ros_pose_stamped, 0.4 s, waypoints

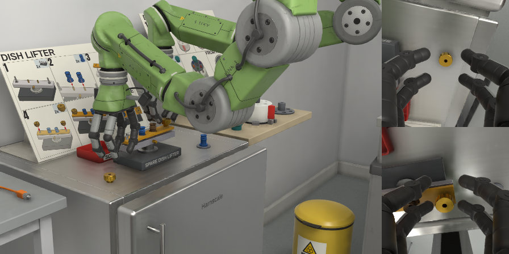R 525 -120 100, 0 0 -100, -23 -97 0, 32, tips 18 -24 146, 18 24 147, -18 24 147, -18 -25 146. L 479 122 80, 0 0 -100, -7 100 0, 37, tips 18 26 146, 18 -26 146, -18 -27 146, -18 26 147. Base. Camera -214 927 422, 51 -82 -27, -85 -53 1
right_pose: {position: {x: 0.5247, y: -0.1199, z: 0.0996}, orientation: {x: -0.993, y: 0.117, z: -0.002, w: 0.000}}
right_gripper: {position: 0.0319}
right_thumb: {thumb_x: 0.0184, thumb_y: -0.0238, thumb_z: 0.1463}
right_index: {index_x: 0.0184, index_y: 0.0241, index_z: 0.1465}
right_middle: {middle_x: -0.0184, middle_y: 0.0241, middle_z: 0.1468}
right_ring: {ring_x: -0.0184, ring_y: -0.0245, ring_z: 0.1464}
left_pose: {position: {x: 0.4786, y: 0.1223, z: 0.0799}, orientation: {x: -0.037, y: 0.999, z: -0.001, w: 0.001}}
left_gripper: {position: 0.0365}
left_thumb: {thumb_x: 0.0184, thumb_y: 0.0262, thumb_z: 0.1465}
left_index: {index_x: 0.0184, index_y: -0.0264, index_z: 0.1465}
left_middle: {middle_x: -0.0184, middle_y: -0.0267, middle_z: 0.1461}
left_ring: {ring_x: -0.0184, ring_y: 0.0264, ring_z: 0.1468}
base: {forward: 0.0000, left: 0.0000, turn_left: 0.000}

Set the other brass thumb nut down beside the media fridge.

right_pose: {position: {x: 0.5152, y: -0.1323, z: 0.0973}, orientation: {x: -0.844, y: 0.537, z: -0.001, w: 0.000}}
right_gripper: {position: 0.0325}
right_thumb: {thumb_x: 0.0184, thumb_y: -0.0238, thumb_z: 0.1467}
right_index: {index_x: 0.0184, index_y: 0.0235, index_z: 0.1465}
right_middle: {middle_x: -0.0184, middle_y: 0.0243, middle_z: 0.1468}
right_ring: {ring_x: -0.0184, ring_y: -0.0254, ring_z: 0.1464}
left_pose: {position: {x: 0.4790, y: 0.1227, z: 0.0795}, orientation: {x: -0.041, y: 0.999, z: 0.001, w: -0.001}}
left_gripper: {position: 0.0366}
left_thumb: {thumb_x: 0.0183, thumb_y: 0.0262, thumb_z: 0.1465}
left_index: {index_x: 0.0184, index_y: -0.0265, index_z: 0.1464}
left_middle: {middle_x: -0.0184, middle_y: -0.0270, middle_z: 0.1464}
left_ring: {ring_x: -0.0184, ring_y: 0.0271, ring_z: 0.1466}
base: {forward: 0.0001, left: -0.0003, turn_left: 0.000}
